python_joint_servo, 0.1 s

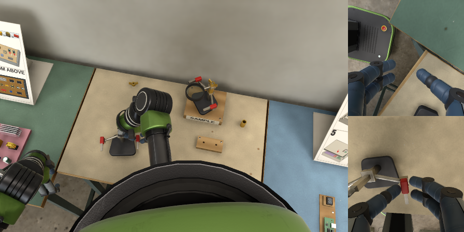R joints -2 1 91 37 -87 96, 471 -145 95, 0 -5 -100, -8 -100 5, 13, tips 0 -16 145, 12 14 147, -12 14 147. L joints -30 -22 111 -28 -60 -133, 358 115 98, 0 0 -100, 98 17 0, 32, tips 0 25 146, 12 -24 147, -12 -24 147. Torso joints 783. Base. Camera 101 -211 995, 44 -6 -90, -9 -100 2
right.servo_j([-0.041, 0.009, 1.589, 0.647, -1.518, 1.678])
right.gripper.move(0.013)
right.move_thumb(0.000, -0.016, 0.145)
right.move_index(0.012, 0.014, 0.147)
right.move_middle(-0.012, 0.014, 0.147)
left.servo_j([-0.516, -0.378, 1.942, -0.492, -1.048, -2.316])
left.gripper.move(0.032)
left.move_thumb(0.000, 0.025, 0.146)
left.move_index(0.012, -0.024, 0.147)
left.move_middle(-0.012, -0.024, 0.147)
torso.move(0.783)
base.move(0.000, 0.000, 0.000)

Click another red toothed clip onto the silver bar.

right.servo_j([-0.036, 0.007, 1.671, 0.646, -1.586, 1.722])
right.gripper.move(0.032)
right.move_thumb(0.000, -0.026, 0.145)
right.move_index(0.012, 0.024, 0.147)
right.move_middle(-0.012, 0.024, 0.147)
left.move_thumb(0.000, 0.026, 0.145)
